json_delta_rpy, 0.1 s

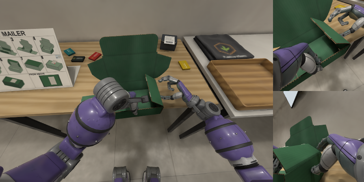R 466 -125 861, 22 92 -32, 79 3 61, 64, tips 14 6 124, 23 85 126, 6 85 125, -10 40 66. L 356 5 837, -28 -23 -93, -96 1 29, 0, tips 15 -39 124, 23 -52 126, 5 -51 125, -10 -43 56. Base. Head 0 55. Camera 170 0 1261, 57 0 -82, 0 -100 0

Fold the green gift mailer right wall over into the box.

{"right": {"position": {"x": -1.1, "y": 0.2, "z": 2.3}, "rotation": {"roll": 0.0, "pitch": -4.0, "yaw": 0.5}, "grip": 0.72}}
